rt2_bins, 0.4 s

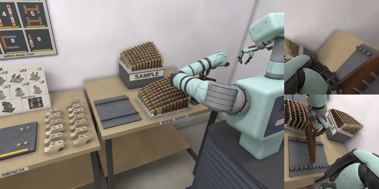R 393 -290 269, -1 0 -100, 77 64 0, 13, tips 13 26 105, 18 52 106, 3 52 106. L 484 -71 156, 4 0 -100, -100 1 -4, 1, tips 13 -31 104, 17 -45 105, 3 -45 106. Base. Camera -328 748 658, 77 -36 -52, -40 -92 4

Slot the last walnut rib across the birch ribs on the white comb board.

0 128 128 128 128 128 128 213 128 128 128 128 128 128 128 128 128 128 129 131 128 128 126 254 128 128 128 128 128 128 128 128 128 128 128 128
